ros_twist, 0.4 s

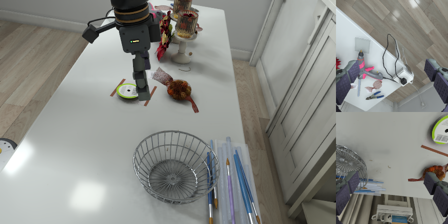R 435 -487 133, 18 -15 -97, 60 80 -1, 106. L 641 216 299, 0 0 -100, 0 100 0, 106. Camera 117 -879 488, 55 53 -65, 77 -63 13

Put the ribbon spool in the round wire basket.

right_twist: {linear: {x: 0.065, y: 0.166, z: -0.107}, angular: {x: -0.02, y: -0.03, z: -0.50}}
right_gripper: {position: 0.106}
left_twist: {linear: {x: 0.000, y: 0.001, z: 0.000}, angular: {x: 0.00, y: 0.00, z: 0.00}}
left_gripper: {position: 0.106}
